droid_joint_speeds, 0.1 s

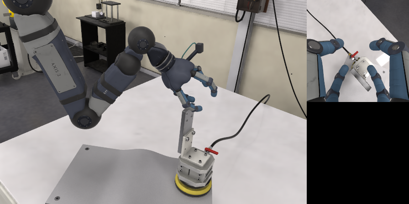R joints -50 12 140 0 -104 129, 290 340 502, 48 56 -68, 32 -83 -46, 73, tips 0 -47 146, 41 1 146, 0 42 147, -41 0 147. Torso joints 495. Base. Camera 648 -312 888, -56 67 -49, 75 66 4

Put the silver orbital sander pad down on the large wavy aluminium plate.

[0.01, 0.48, 0.10, -0.04, -0.31, 0.03, 0.40, 0.000, -0.036, 0.000, 0.031, -0.002, 0.000, 0.002, 0.038, 0.002, -0.032, 0.000, 0.000, 0.000, 0.000, 0.000, 0.00]
